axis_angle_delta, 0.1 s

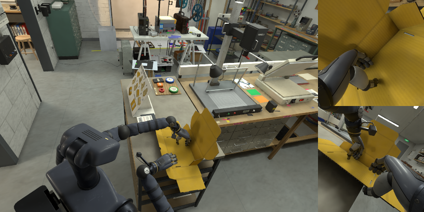R 489 -64 924, 58 -2 -81, 78 -28 56, 52, tips 14 12 124, 21 79 125, 4 79 125, -12 80 122, -27 82 110. L 692 -33 881, 0 0 -100, -65 76 0, 42, tips 14 -19 124, 21 -76 126, 4 -77 125, -12 -77 122, -27 -79 110. Base. Camera -61 -377 1860, 61 48 -63, 66 -75 8

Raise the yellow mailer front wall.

right position: 0.9 -0.2 0.6; rotation: 0.22 0.74 -0.64 2.4; gripper: 3.6; thumb: 0.3 1.0 0.0; index: 0.0 0.0 0.0; middle: 0.0 0.0 0.0; ring: 0.0 -0.1 0.0; little: 0.0 -0.1 0.0
left position: 0.0 0.1 -0.9; rotation: -0.89 0.18 0.42 0.2; gripper: 4.5; thumb: 0.2 0.3 0.1; index: 0.0 0.0 0.0; middle: 0.0 0.0 0.0; ring: 0.0 0.0 0.0; little: 0.0 0.0 0.0
